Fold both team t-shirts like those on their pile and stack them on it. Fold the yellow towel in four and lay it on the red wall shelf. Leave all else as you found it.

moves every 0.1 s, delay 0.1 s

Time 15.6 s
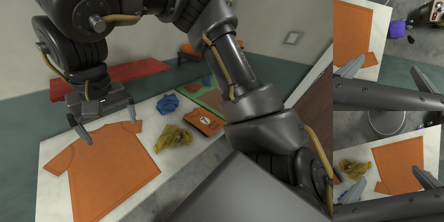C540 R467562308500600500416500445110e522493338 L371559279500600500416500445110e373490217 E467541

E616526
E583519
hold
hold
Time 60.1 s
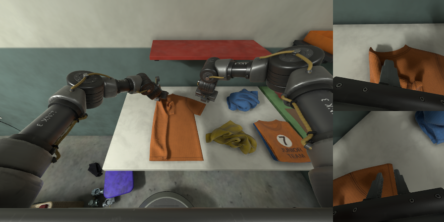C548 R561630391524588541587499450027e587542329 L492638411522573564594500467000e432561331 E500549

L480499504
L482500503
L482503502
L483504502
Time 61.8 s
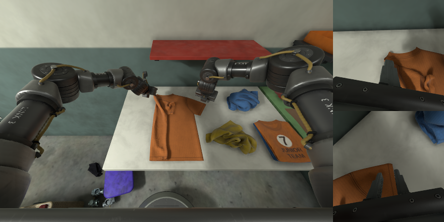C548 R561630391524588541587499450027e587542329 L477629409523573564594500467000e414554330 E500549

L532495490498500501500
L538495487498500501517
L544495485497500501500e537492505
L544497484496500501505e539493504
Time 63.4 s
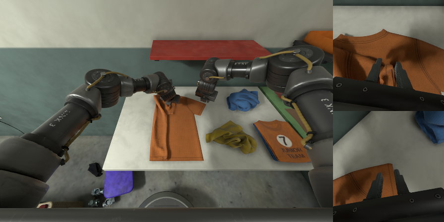C548 R561630391524588541587499450027e587542329 L510640398519581555594500467032e447559330 E500549

hold
hold
L499500500500500500492
hold
hold
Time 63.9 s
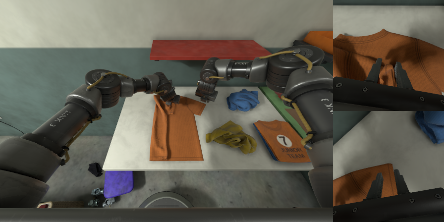C548 R561630391524588541587499450027e587542329 L510640398519581555594500467026e447560330 E500549

hold
L500500500500500500492
hold
hold
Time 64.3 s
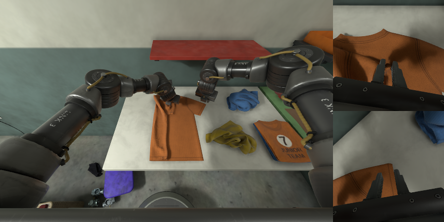C548 R561630391524588541587499450027e587542329 L510640398519581555594500467016e447560330 E500549

hold
L500499500
hold
hold
hold
hold
L500500500
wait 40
L500500500500500500493
hold
hold
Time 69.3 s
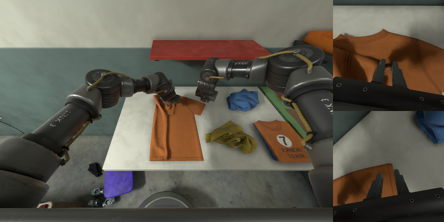C548 R561630391524588541587499450027e587542329 L510640398519581555594500467014e447560330 E500549

L500500500500500500497
hold
L500499499500500500506
hold
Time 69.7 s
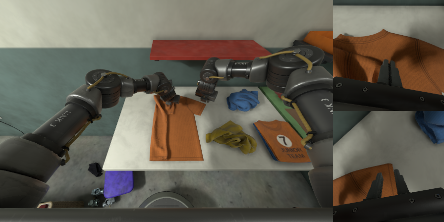C548 R561630391524588541587499450027e587542329 L510640398519581555594500467003e447560330 E500549

hold
L500500500
L500500500500500500497
hold
L500500500
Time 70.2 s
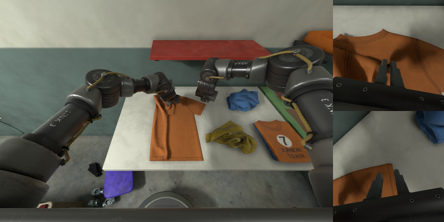C548 R561630391524588541587499450027e587542329 L510640398519581555594500467009e447560330 E500549

hold
L500500500500500500506
hold
hold
hold
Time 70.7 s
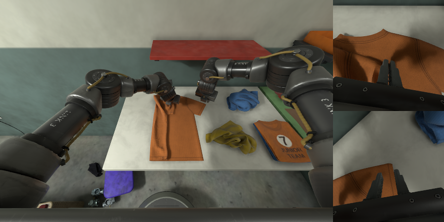C548 R561630391524588541587499450027e587542329 L510640398519581555594500467009e447560330 E500549

L500500500500500500497
hold
hold
L500500500500500500506
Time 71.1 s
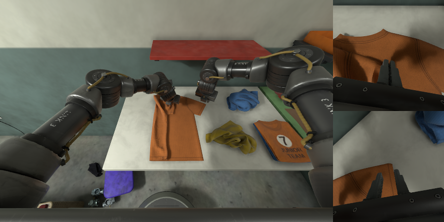C548 R561630391524588541587499450027e587542329 L510640398519581555594500467003e448560330 E500549

hold
hold
L499499499500500500497
hold
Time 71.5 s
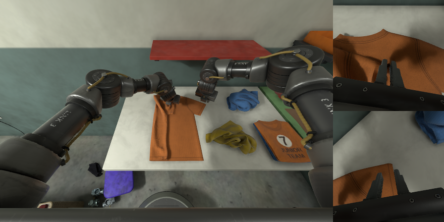C548 R561630391524588541587499450027e587542329 L510640398519581555594500467009e448560330 E500549

hold
L500500500500500500506
hold
hold
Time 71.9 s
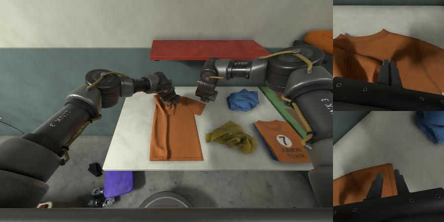C548 R561630391524588541587499450027e587542329 L510640398519581555594500467007e447560330 E500549

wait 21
L500500500500500500495
hold
hold
hold
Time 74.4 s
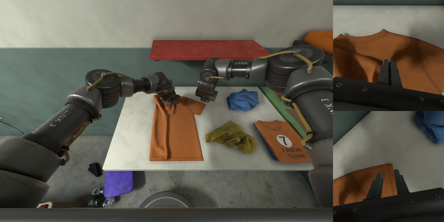C548 R561630391524588541587499450027e587542329 L510640398519581555594500467003e447560330 E500549

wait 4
L499496500501499499500
L497489500503498499500
L492480501505497498500
L488472501507496498500
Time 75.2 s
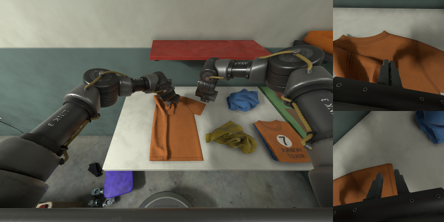C548 R561630391524588541587499450027e587542329 L509638398519580557595500468003e446559331 E500549

L482468501508494498500
L479469501509494498500
L477472501509493498500
L475474501508492498500
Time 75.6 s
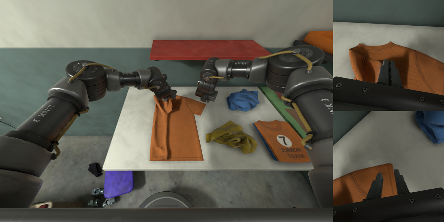C548 R561630391524588541587499450027e587542329 L502626399517572567597501475003e437553332 E500549

L473476500506491499500
L470478500505491499500
L468480500505490499500
L466484501505490499500
